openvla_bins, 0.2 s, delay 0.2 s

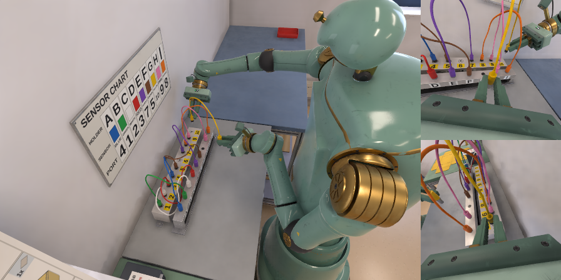R -77 -106 1089, -22 97 -11, -95 -19 24, 12. L 44 2 964, -72 -5 69, 57 -61 55, 14. Base. Camera 836, -5 -69 -72

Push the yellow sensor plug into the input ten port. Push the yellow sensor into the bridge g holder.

127 135 131 128 128 128 1 128 128 129 128 128 127 0 128 128 128
